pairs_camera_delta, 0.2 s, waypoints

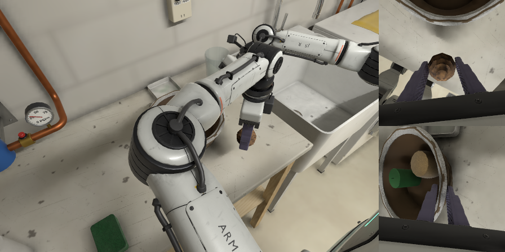R 85 -83 790, -51 69 52, 72 1 70, 19. L 164 32 660, 6 65 76, 31 -73 60, 57. Camera 632, -6 -64 -76

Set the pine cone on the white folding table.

R: position x=+0 y=+0 z=+0 rotation rx=+0.0 ry=+0.1 rz=+0.0 grip=-2 | L: position x=+4 y=+18 z=+18 rotation rx=+0.3 ry=+0.0 rz=+0.0 grip=-3
